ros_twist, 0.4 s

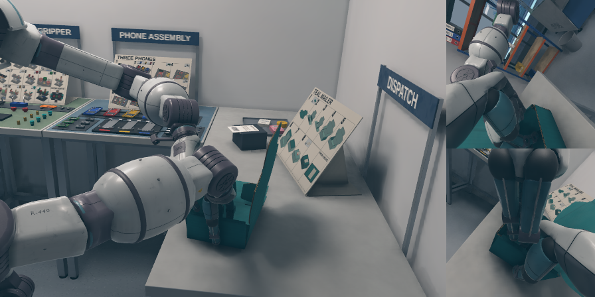R 728 -97 877, 5 -1 -100, 27 96 0, 33, tips 22 33 153, 30 85 154, 6 87 154. L 670 -86 950, 42 -20 -88, 17 98 -14, 0, tips 29 -54 100, 26 -60 154, 8 -54 93. Base. Camera 706 -994 1447, 2 93 -36, 100 -1 4

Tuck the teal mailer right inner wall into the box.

right_twist: {linear: {x: 0.000, y: -0.004, z: -0.001}, angular: {x: 0.00, y: 0.00, z: 0.02}}
right_gripper: {position: 0.006}
right_thumb: {thumb_x: 0.000, thumb_y: 0.019, thumb_z: -0.003}
right_index: {index_x: 0.000, index_y: -0.022, index_z: -0.007}
right_middle: {middle_x: 0.000, middle_y: -0.014, middle_z: -0.003}
left_twist: {linear: {x: 0.000, y: 0.000, z: 0.000}, angular: {x: 0.00, y: 0.00, z: 0.00}}
left_gripper: {position: 0.000}
left_thumb: {thumb_x: 0.000, thumb_y: 0.000, thumb_z: 0.000}
left_index: {index_x: 0.000, index_y: 0.000, index_z: 0.000}
left_middle: {middle_x: 0.000, middle_y: 0.000, middle_z: 0.000}
cmd_vel: {linear: {x: 0.000, y: 0.000}, angular: {z: 0.000}}
